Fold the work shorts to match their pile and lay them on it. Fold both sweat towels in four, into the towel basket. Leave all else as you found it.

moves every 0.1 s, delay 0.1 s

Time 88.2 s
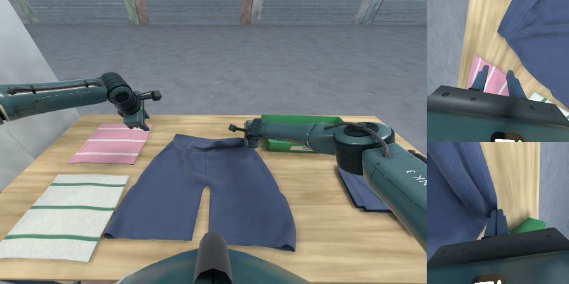C542 R539634403500576564500436576002e570558309 L434595378499588548515547413040e392532293 E500542

L490480461490494498500
L490480460490495498500
L490480460490495498500
L491480460491495498500e486490480
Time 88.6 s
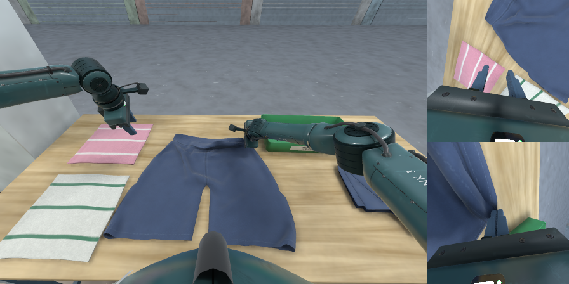C542 R539634403500576564500436576002e570557308 L430587361499593536523535409040e384528284 E500542

L491480461491495498500
L491480461490495498500
L492483467491496498500
L494488475494497499500
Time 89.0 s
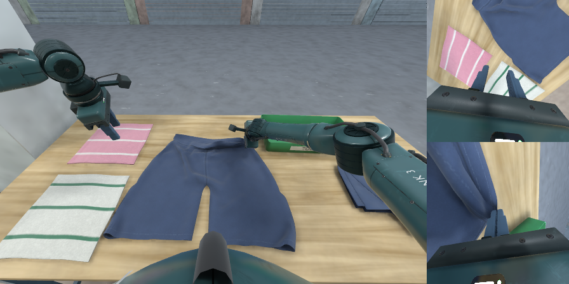C542 R539634403500576564500436576002e570558309 L426578345500597523530522407040e378525275 E500542

L497493486496498500500
hold
L500500500
L500501500
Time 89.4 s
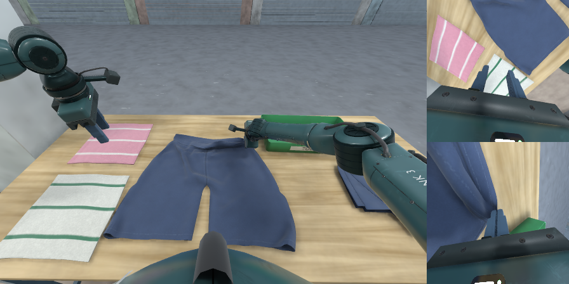C542 R539634403500576564500436576002e570558309 L425574338500598518533517407040e376525272 E500542

L500501500500500500497
L503504506501501500500
L508509514503502501494
L513516524505503501500
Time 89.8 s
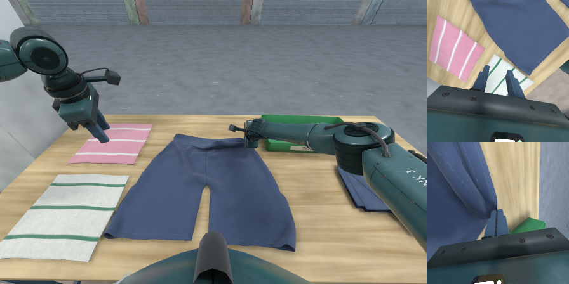C542 R539634403500576564500436576002e570558309 L425575339500598518533517407037e376525273 E500542

L517522531507505502495e514502521
L519525535508506502500e518501524
L520525536508506502495
L521525536508506502500
